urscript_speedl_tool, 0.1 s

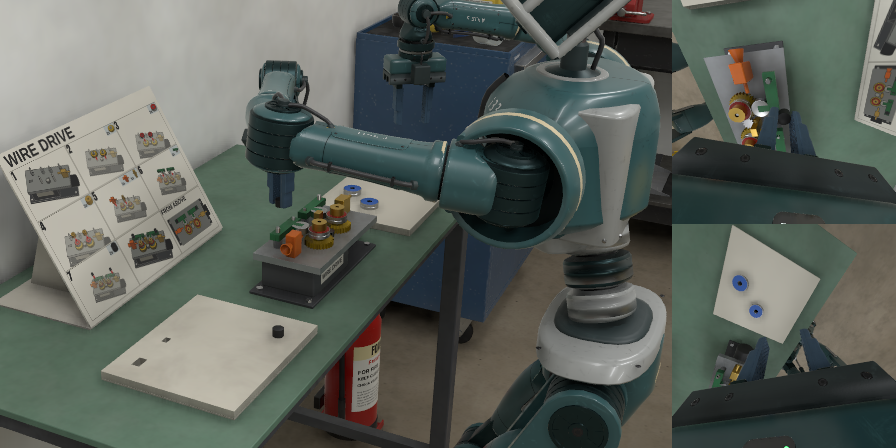R 162 604 1847, 0 100 0, 97 0 26, 45. L -78 665 1574, 0 100 0, -71 0 70, 17. Base. Camera 791, 1 41 91, 100 -3 0

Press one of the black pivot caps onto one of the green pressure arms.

speedl(in_tool([0.000, 0.000, 0.000, 0.00, 0.00, 0.00]), a=5) # right
rq_move(152) # right
speedl(in_tool([-0.219, 0.031, -0.005, 0.05, 0.05, -0.68]), a=5) # left
rq_move(254) # left
set_base([0.000, 0.000, 0.00])
